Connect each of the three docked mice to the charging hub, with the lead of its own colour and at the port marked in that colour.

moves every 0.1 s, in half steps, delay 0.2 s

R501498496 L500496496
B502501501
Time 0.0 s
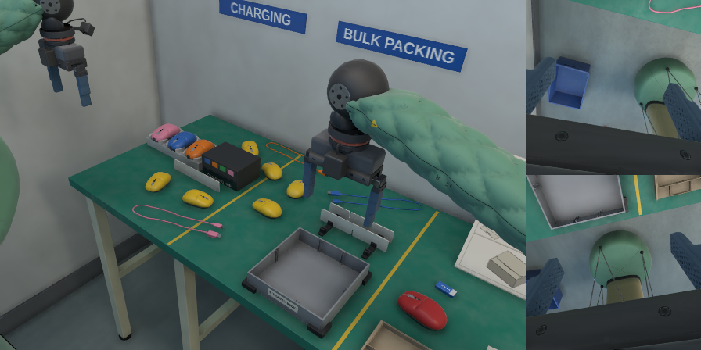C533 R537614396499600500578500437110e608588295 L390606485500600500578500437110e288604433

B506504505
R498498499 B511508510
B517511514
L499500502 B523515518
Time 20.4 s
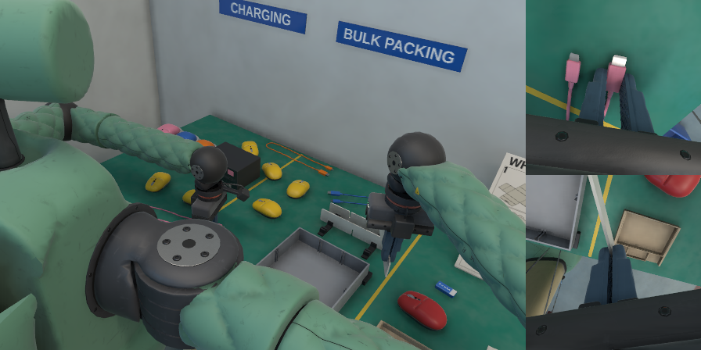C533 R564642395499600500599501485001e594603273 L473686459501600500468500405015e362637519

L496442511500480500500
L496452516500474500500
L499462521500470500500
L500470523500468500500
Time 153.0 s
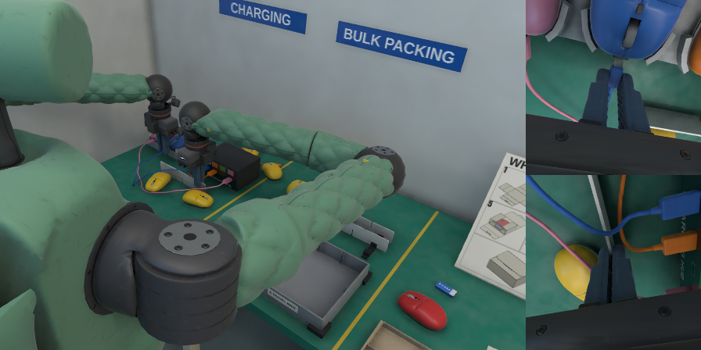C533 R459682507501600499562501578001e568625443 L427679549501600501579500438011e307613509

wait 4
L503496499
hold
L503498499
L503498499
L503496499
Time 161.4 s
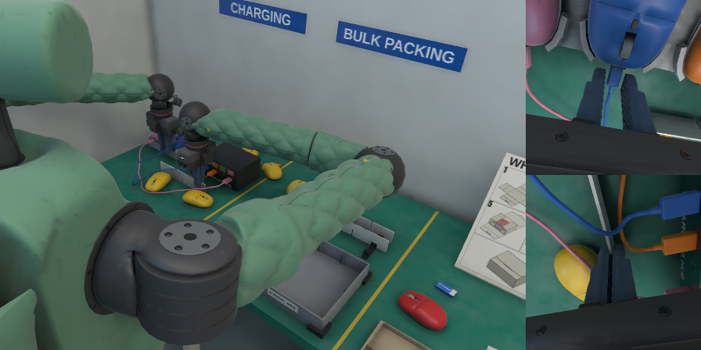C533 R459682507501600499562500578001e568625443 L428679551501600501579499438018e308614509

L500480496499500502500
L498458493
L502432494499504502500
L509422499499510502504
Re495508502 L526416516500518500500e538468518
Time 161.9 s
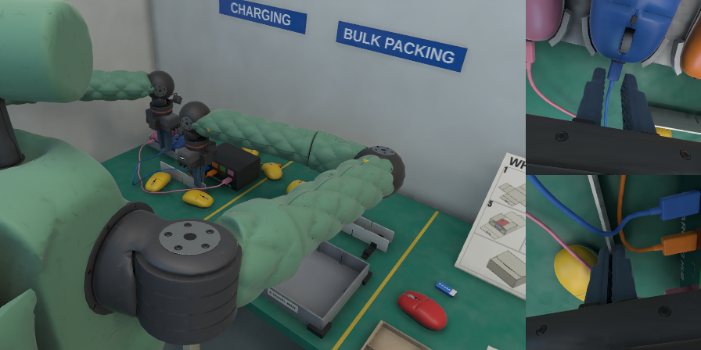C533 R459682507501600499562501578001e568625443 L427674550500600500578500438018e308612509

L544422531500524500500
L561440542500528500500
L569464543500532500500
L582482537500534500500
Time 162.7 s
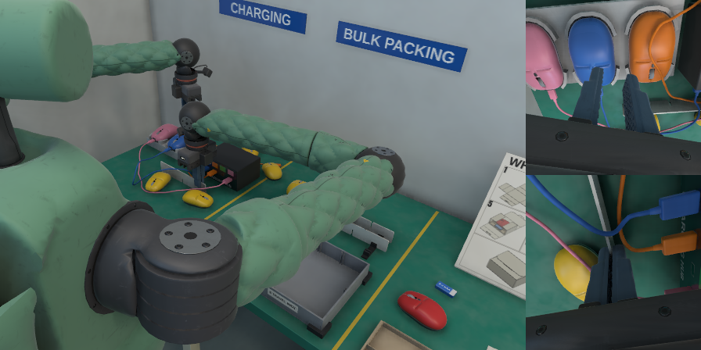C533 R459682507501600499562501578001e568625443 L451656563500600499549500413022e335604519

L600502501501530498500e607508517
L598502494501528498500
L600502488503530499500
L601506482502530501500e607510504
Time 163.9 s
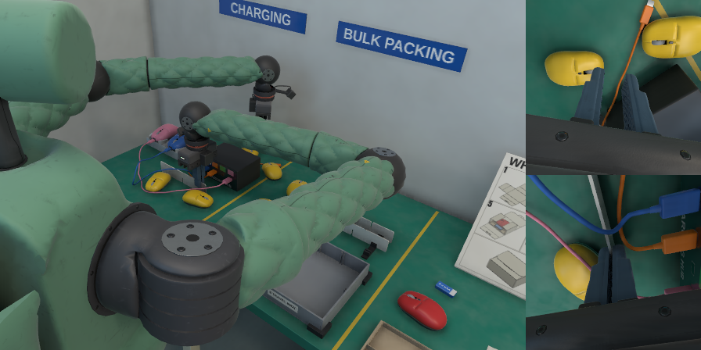C533 R460682507501600499562501578001e568626444 L510666553499600500495499400020e390610520

L535522475500506500500
L518510485
hold
L498496499501500498500
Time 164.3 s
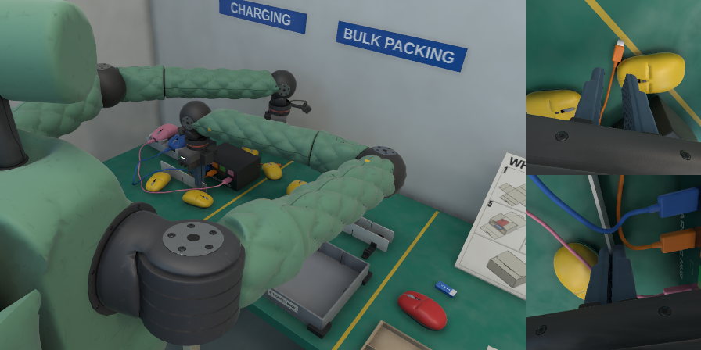C533 R460682507501600499562500578001e568625444 L520673547499600499489499401020e397611519

hold
hold
L500500500
L503504499
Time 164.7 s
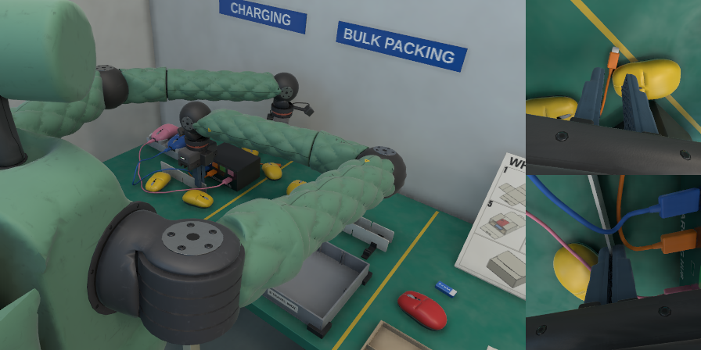C533 R460682507500600499562501578001e568625444 L520674547500600499489499401020e397611519

L503506497500498500503
L503506497
L503508497
L503508497501500498497
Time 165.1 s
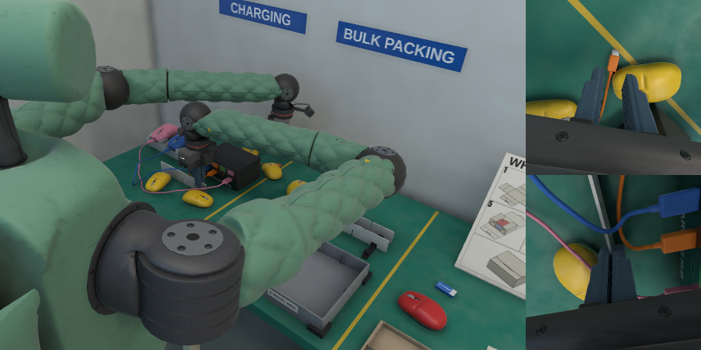C533 R460682507500600499562501578001e568625443 L521675547500600499490499400020e398612518

L503508497501498498500
L503508499
L503508499
L501508498
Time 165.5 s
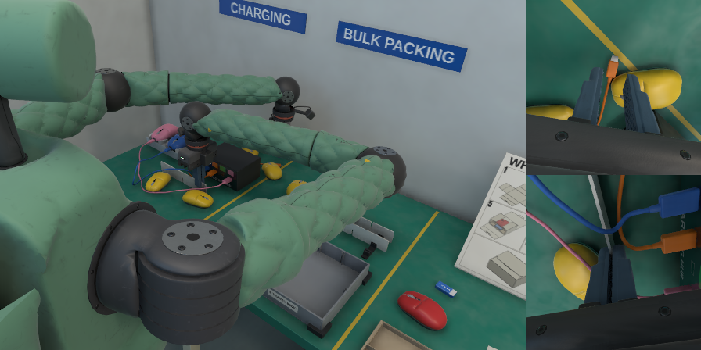C533 R460682507500600499562501578001e568625444 L522677547501600500491500400018e398614518

L499508497
L499508497501498498500
L501508498
L500508500
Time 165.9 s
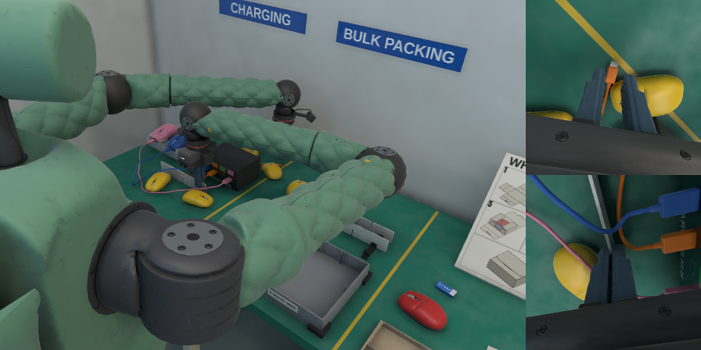C533 R460682507500600499562501578001e568625444 L522679546500600500491500400018e399615518

L498508499
L498508499
L497508497
L497510497
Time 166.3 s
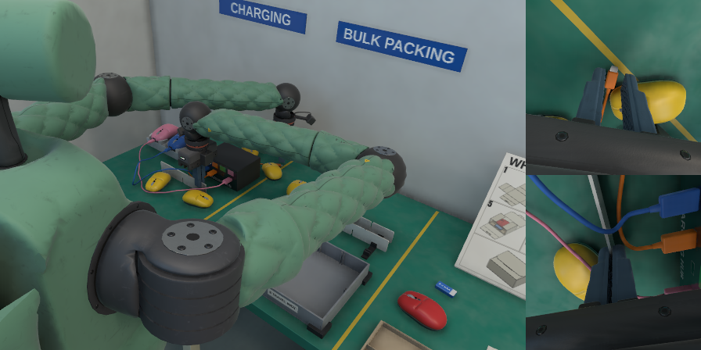C533 R460682507500600499562501578001e568625444 L523682547501600500492500400018e399617518

L496510499
L498510499
L498508499
L499508497
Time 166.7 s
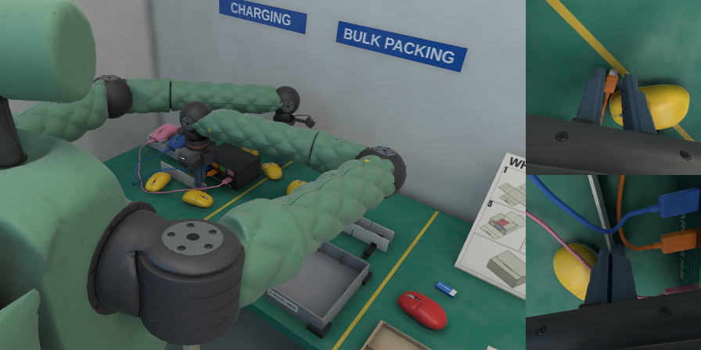C533 R460682507500600499562501578001e568625444 L523685546501600500492500400018e399618518

L498506499
hold
hold
hold
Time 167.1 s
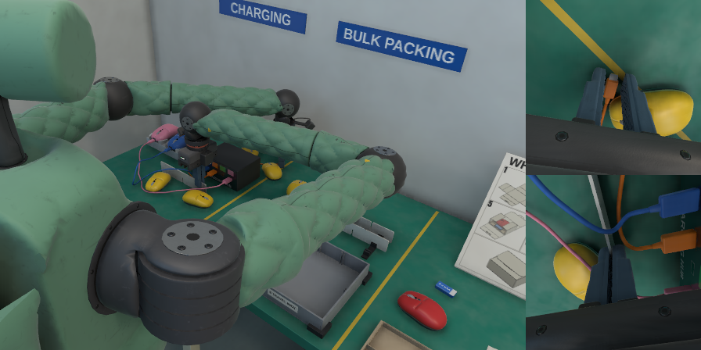C533 R460682507500600499562501578001e568625444 L523687546501600500492500400018e399619517

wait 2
L496496499
hold
L496496499
hold
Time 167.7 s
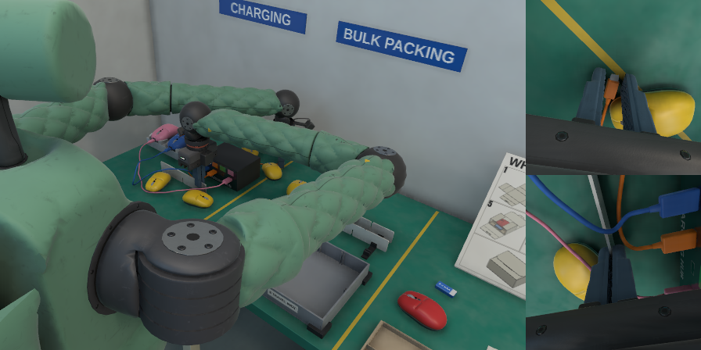C533 R460682507500600499562501578001e568625444 L522687547501600500492500400018e399619518

hold
L498498499
L499500497
L497502497
L497500497500500500482
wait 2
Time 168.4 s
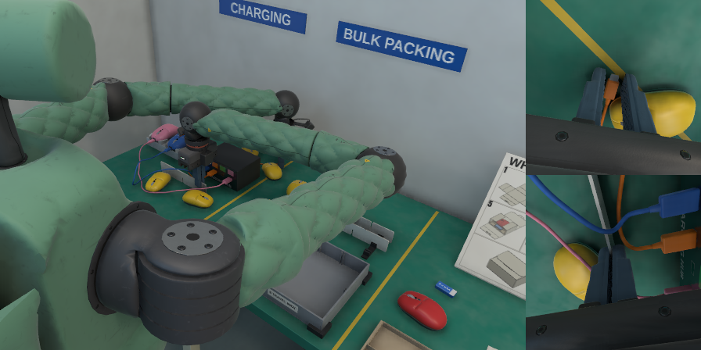C533 R460682507500600499562501578001e568625444 L522687546501600500492500400018e399620517

hold
L498498499
hold
hold
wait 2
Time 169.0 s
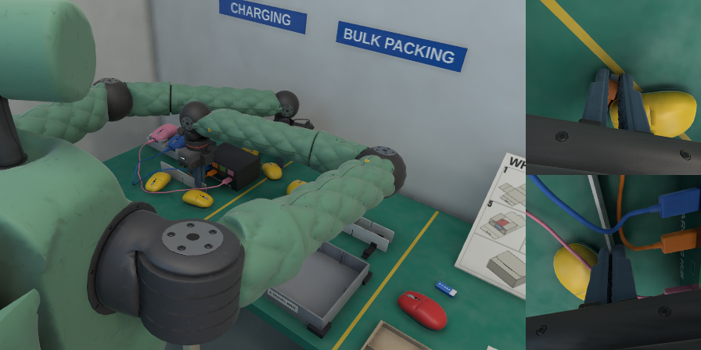C533 R460682507500600499562501578001e568625444 L522687546501600500492500400011e399620517

hold
L502498501
L503498503
L509498505
L512498507
L512496507
L512496509
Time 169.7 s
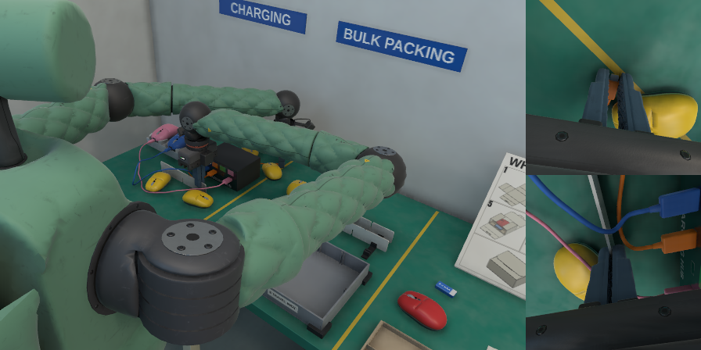C533 R460682507500600499562501578001e568625444 L524687547501600500492500400011e401620517

L511496506
L507498505
hold
hold
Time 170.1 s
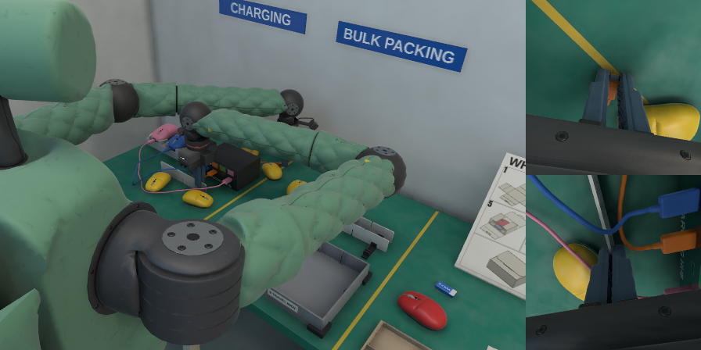C533 R460682507500600499562501578001e568625444 L526687549501600500492500400011e404620516

hold
hold
L498496499500500500515
L498496499500500500511
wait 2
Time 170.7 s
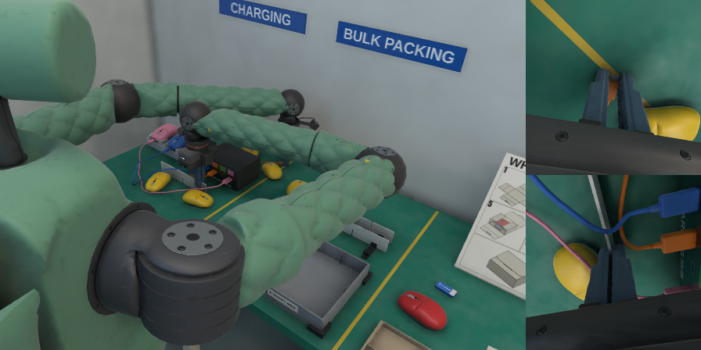C533 R460682507500600499562501578001e568625444 L527687550501600500492500400013e404620516

L497496497
hold
hold
hold
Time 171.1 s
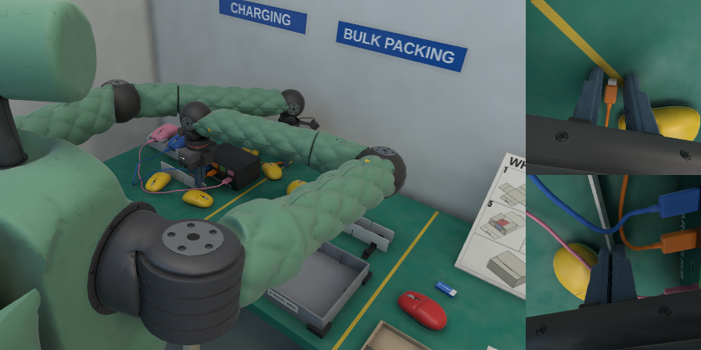C533 R460682507500600499562501578001e568625444 L527687549501600500492500400022e404620516

L494496500
L489496500
L485498501
L481498499
L481496499
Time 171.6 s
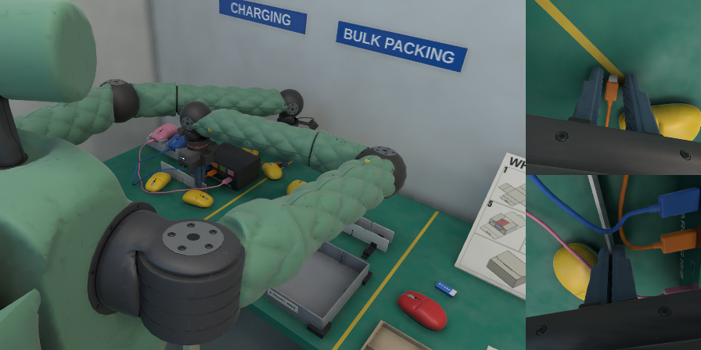C533 R460682507500600499562501578001e568625444 L525688550501600500492500400022e403620516

L485496499
hold
L496498499
hold
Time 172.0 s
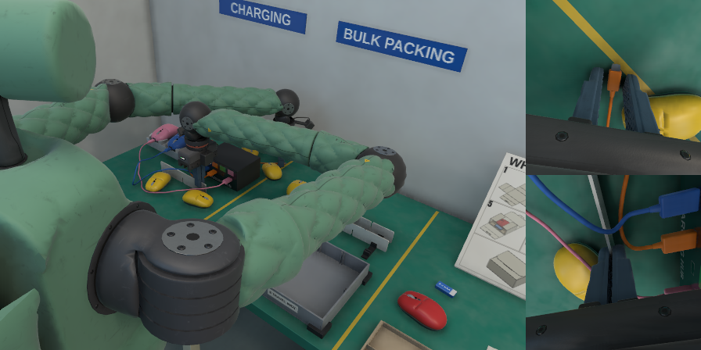C533 R460682507500600499562501578001e568625444 L522688550501600500492500400022e400620517

hold
L496496499500496500500
L494496498500490500500e512502496
L494496498500488500500
L494496498500486500500
L494498498500488500500
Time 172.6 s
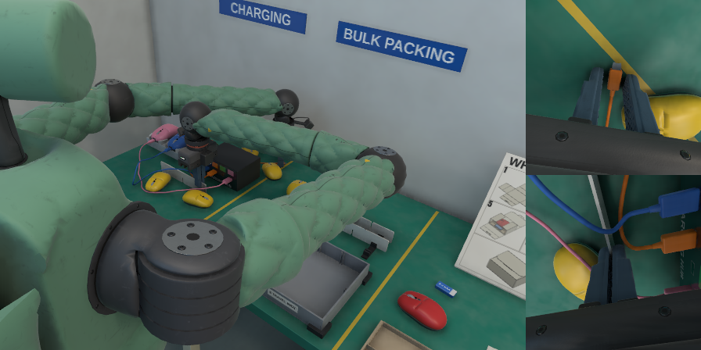C533 R460682507500600499562501578001e568625444 L522688550501600500496500400022e400619517

L496498499
L496498499
hold
L498500499
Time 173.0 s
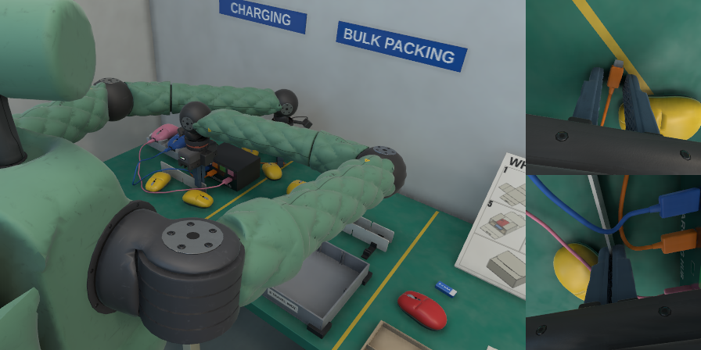C533 R460682507500600499562501578001e568625444 L521688550501600500502500400022e399620517

hold
L496496499
hold
L498496499
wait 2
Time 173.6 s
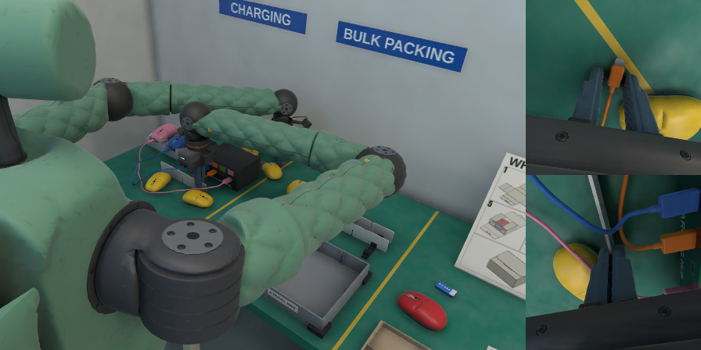C533 R460682507500600499562501578001e568625444 L521688550501600500502500400022e399620517

hold
L499496497500500500478
hold
hold
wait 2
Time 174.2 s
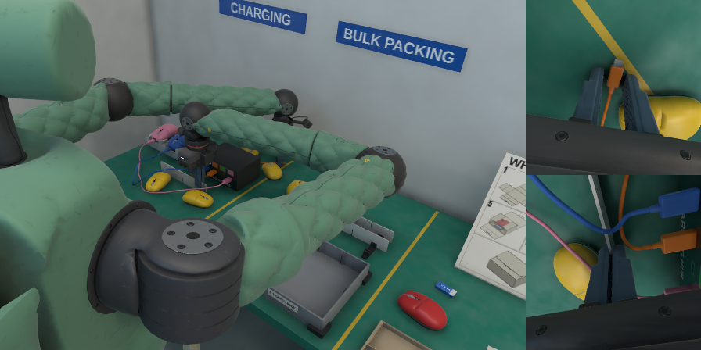C533 R460682507500600499562501578001e568625443 L522688550501600500502500400012e399620517

hold
L493476502501498498500
L488452504
L481428506500496500500
L476418506500494500500
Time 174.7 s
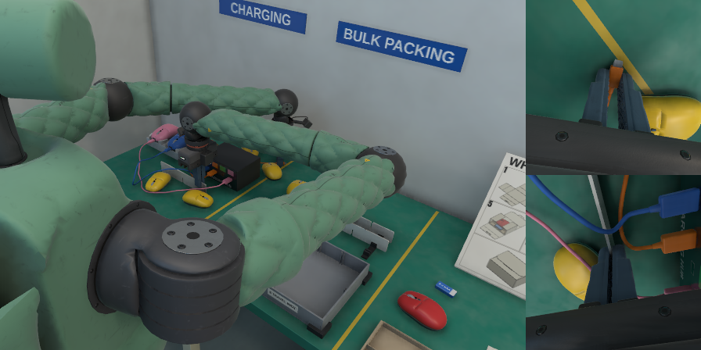C533 R460682507500600499562501578001e568625444 L521685550501600500503500400011e397618518

L466406511502490501500e483460506
L453400517500486500500
L446398518500486500500
Re497508503 L438404522499486502500e463462508
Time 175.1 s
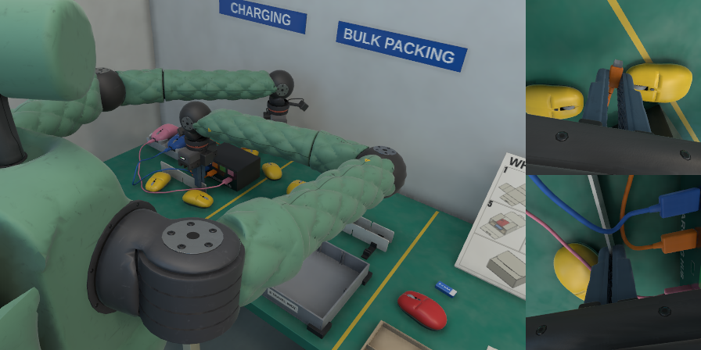C533 R460682507500600499562501578001e568625443 L517671552501600501507501400011e393612519

L438410522499486502500
L433410524500484500500
L426416526498486499500e454468504
L422420526498486499500
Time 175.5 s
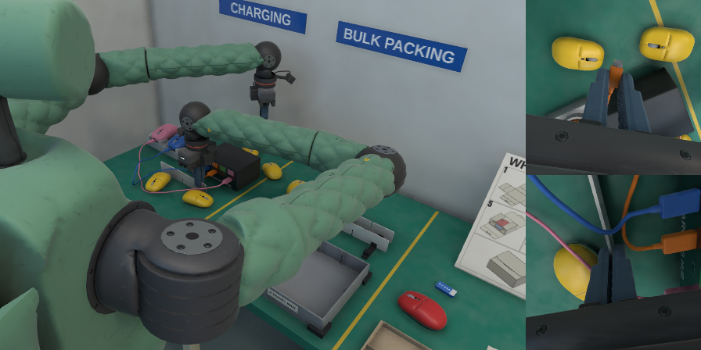C533 R460682507501600499562501578001e568624444 L503649557501600501519501402011e380600522

L419424527500484500500
L416428526500484500500
L410436528499484502500e443478498
L408442528499484502500
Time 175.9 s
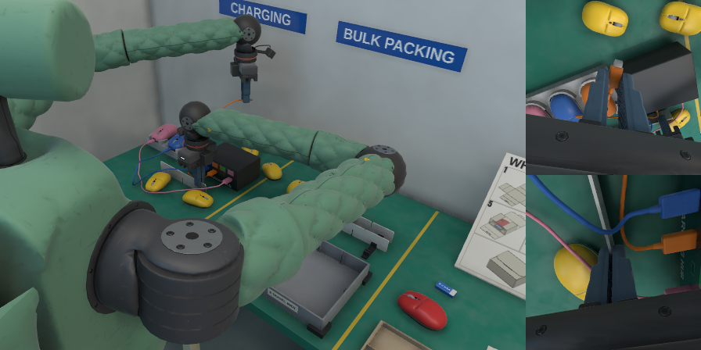C533 R460682507501600499562501578001e568624444 L487633563501600501530500404011e366593522

L403450526499484502500
L402460523500484500500
L399462524500484500500e435494491
L397464523500484500500
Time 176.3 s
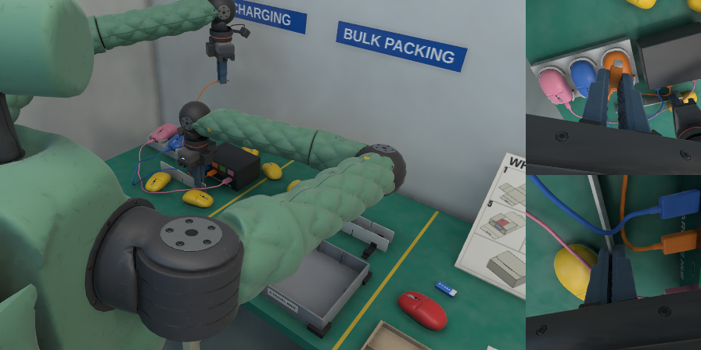C533 R460682507501600499562501578001e568624443 L470624568501600500539500408011e354589521

L398468522500486500500
L397470519500486500500e437498487
L396474515499486502500
L394474509499484502500
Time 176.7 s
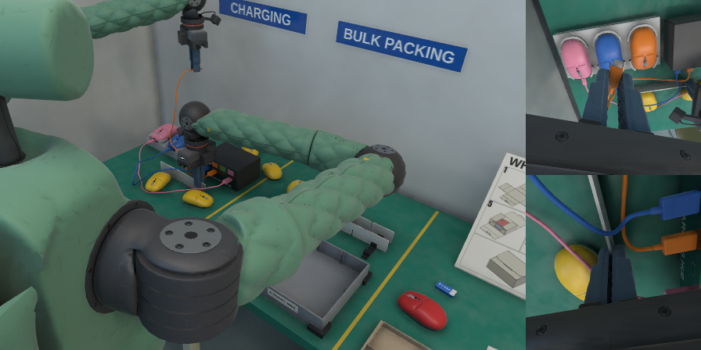C533 R459682507501600499562501578001e568624444 L449617574502600501549500413011e337588518

L396476499500484500500
L396476487500482500500e429502473
L404482464499482502500
L417490443499482502500
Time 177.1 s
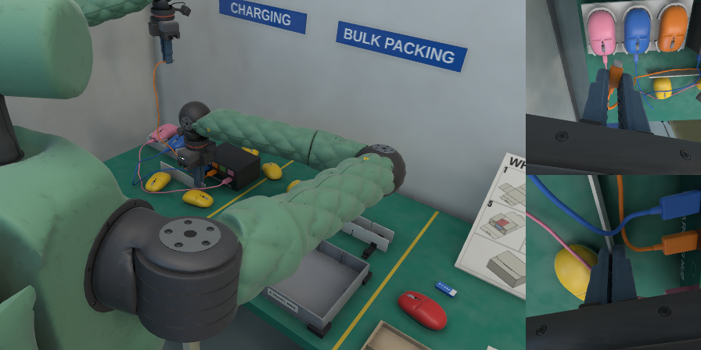C533 R459682507501600499562501578001e568624443 L424612576501600501560500420011e315587511

L424496424500482500500
L429502411498484499500e421514460
L436506408498488499500
L441508407499490502500
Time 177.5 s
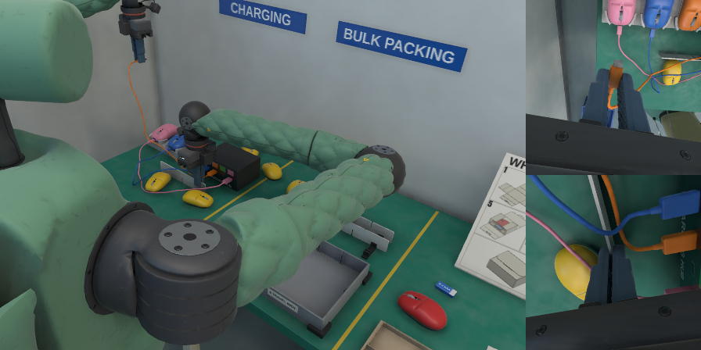C533 R459682507501600499562501578001e568625443 L408611566501600501569500427011e301588505

L443512406497490501500
L443514406498488499500e433514451
L446520405498490499500
L457524405498492499500
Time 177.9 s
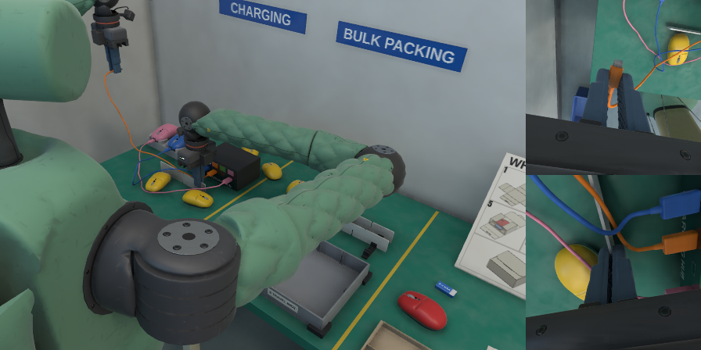C533 R459682507501600499562501578001e568624443 L393613545501600501575500434011e280592491

L476534399
L495540398
L512548400499500502500e482514485
L520552407
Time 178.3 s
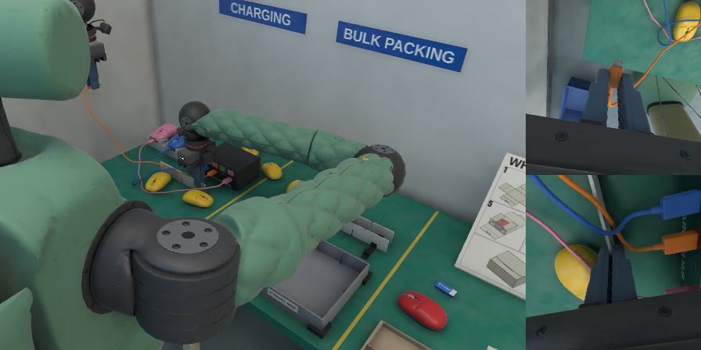C533 R459682507501600499562500578001e568624443 L385620526501600501578500438011e270595482

L529560412
L538568422
L549572454
L562578489e547520545
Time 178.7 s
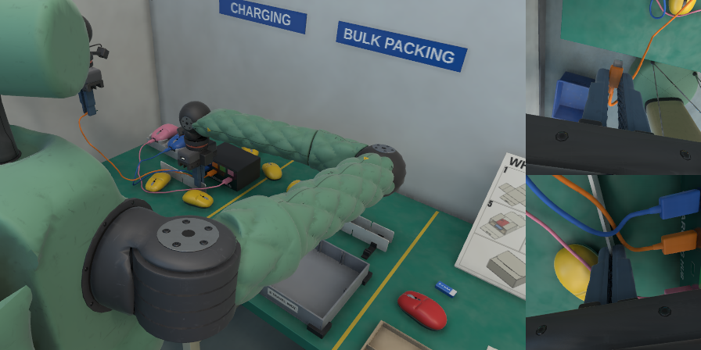C533 R460682507501600499562501578001e568624443 L389630509500600501579500438011e268597481

L569578515
L574576530
L576564537
L577562540
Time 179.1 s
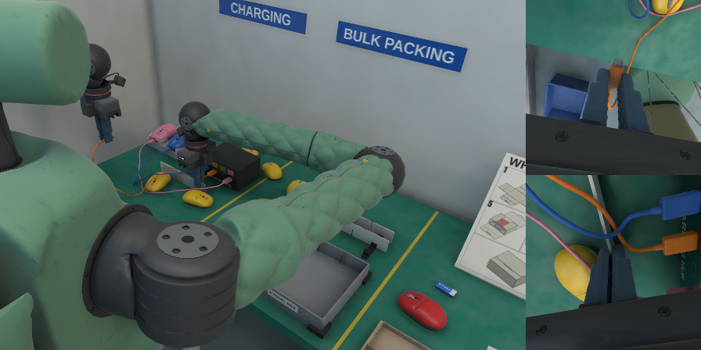C533 R459682507501600499562501578001e568625443 L402649506500600500578500438011e280602492

L578556544
L580554549
L580548554e584522549
L581544556
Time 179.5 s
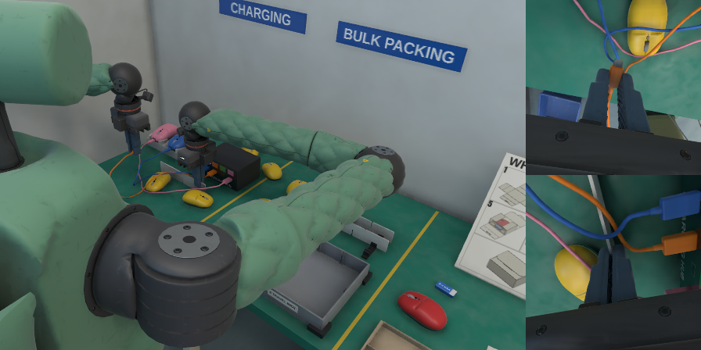C533 R459682507501600499562501579001e568625443 L418662515500600500578500438011e295608503

L577540552
L567544549
L551532540
L538522529
